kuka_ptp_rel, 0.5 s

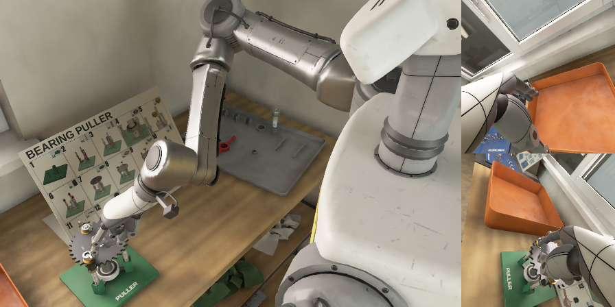R joints 91 43 -114 129 23 -54 102, 514 7 158, 0 0 -100, 83 56 0, 0, tips 27 86 102, 29 119 131, 5 43 70, -11 41 63. L joints 35 63 -12 127 54 -100 51, 596 375 342, 0 0 -100, -99 -11 0, 104, tips 9 10 133, 25 -112 135, 6 -113 135, -11 -113 131. Torso joints 781. Base. Camera 88 408 854, 33 -70 -63, -91 -42 0

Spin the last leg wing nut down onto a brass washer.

R: PTP_REL {A1 1.33, A2 -1.06, A3 0.08, A4 -6.31, A5 3.30, A6 5.46, A7 -2.71}
R: SET_index({index_x 0.3, index_y -3.6, index_z 1.0})
L: PTP_REL {A1 0.29, A2 -0.05, A3 -0.17, A4 0.10, A5 0.01, A6 -0.25, A7 0.18}
